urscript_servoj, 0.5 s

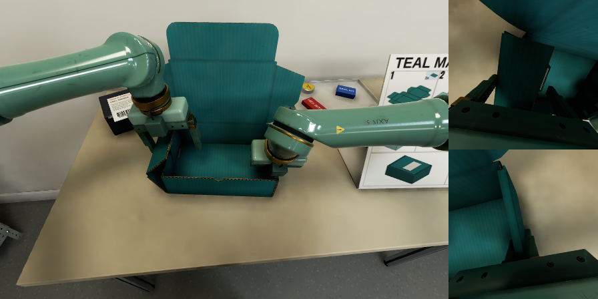R joints 100 33 -102 116 -147 92 -118, 513 -114 18, 33 -1 -94, -3 -100 0, 9. L joints 99 35 -85 101 122 -103 96, 524 117 83, -1 -13 -99, -3 -99 13, 100. Torso joints 207. Base. Head 0 50. Camera 202 0 455, 64 0 -77, 0 -100 0
servoj([1.7445, 0.5794, -1.7845, 2.0168, -2.5729, 1.6142, -2.0535]) # right
rq_move(233) # right
servoj([1.7279, 0.6036, -1.4913, 1.7545, 2.1240, -1.8006, 1.6752]) # left
rq_move(22) # left
set_torso([0.207])
set_base([0.000, 0.000, 0.0000])
set_head([0.0014, 0.8735])

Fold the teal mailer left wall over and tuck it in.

servoj([1.7259, 0.5776, -1.7998, 2.0162, -2.6094, 1.5975, -2.0351]) # right
rq_move(237) # right
servoj([1.5462, 0.7540, -1.2832, 1.7904, 2.1380, -1.5433, 1.3905]) # left
set_base([0.000, 0.000, 0.0003])
